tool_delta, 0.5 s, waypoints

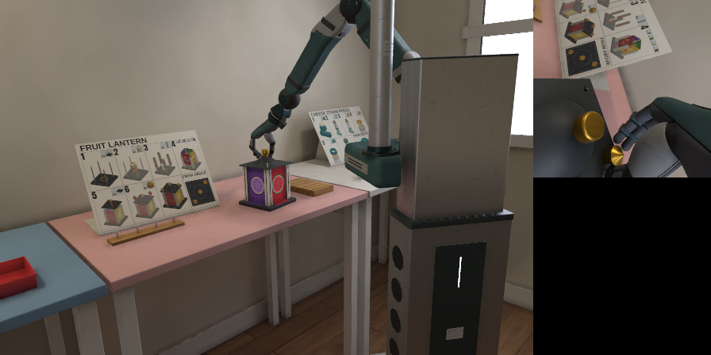R -21 270 1455, 8 97 25, -95 0 31, 30, tips 15 24 124, 21 69 125, 5 69 125. Base. Camera 437, -1 24 97, 100 4 0

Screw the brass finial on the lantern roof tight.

R499500499500500500488t500506500i500491500m499493500
